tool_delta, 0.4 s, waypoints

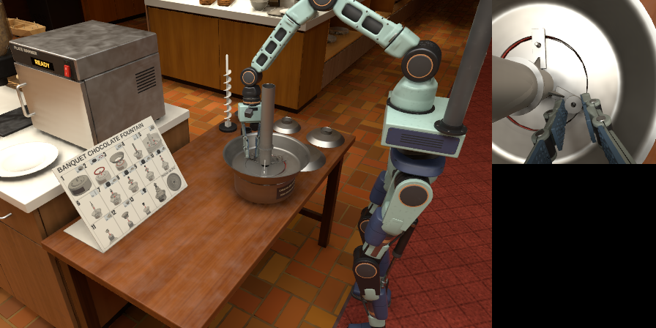R 32 782 1291, 2 97 -22, -99 0 -12, 24. Base. Camera 923, 1 54 84, 100 -1 0

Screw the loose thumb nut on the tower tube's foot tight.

R499499500501500500515 B500500500
